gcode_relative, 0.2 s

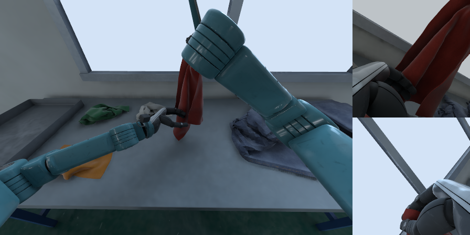R 619 -45 415, 85 49 -17, 50 -87 0, 0, tips 16 42 123, 21 54 125, 5 54 125. L 550 -28 162, 8 -96 -26, -100 -9 0, 44, tips 15 -18 125, 21 -76 125, 4 -76 125. Base. Head 0 40. Camera 198 0 467, 77 0 -64, 0 -100 0

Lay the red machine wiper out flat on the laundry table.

T2 G91 G1 X1.5 Y-8.7 Z-2.1 A0.0 B0.0 C0.0 S43.6
